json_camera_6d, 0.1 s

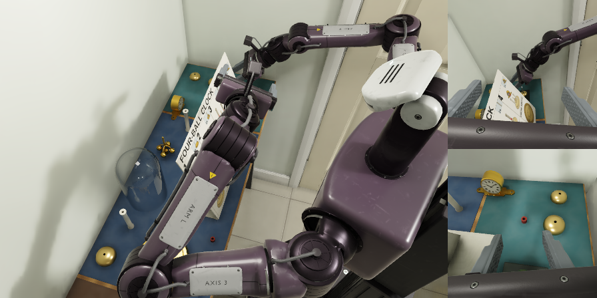R 29 -260 1280, -74 32 60, 9 -83 56, 54. L 59 -164 835, 16 -55 82, 93 37 7, 110. Base. Camera 1017, 0 -57 -82
{"right": {"position": [0.029, -0.260, 1.280], "rotation": [-0.669, -0.465, -0.579, 0.092, -0.825, 0.557], "gripper": 0.054}, "left": {"position": [0.059, -0.164, 0.835], "rotation": [0.342, -0.747, -0.570, 0.926, 0.372, 0.068], "gripper": 0.110}, "base": [0.000, 0.000, 0.000]}

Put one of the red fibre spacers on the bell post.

{"right": {"position": [-0.010, -0.262, 1.295], "rotation": [-0.716, -0.364, -0.596, -0.045, -0.828, 0.559], "gripper": 0.054}, "left": {"position": [0.059, -0.164, 0.835], "rotation": [0.342, -0.746, -0.571, 0.926, 0.372, 0.068], "gripper": 0.110}, "base": [0.000, 0.000, 0.000]}
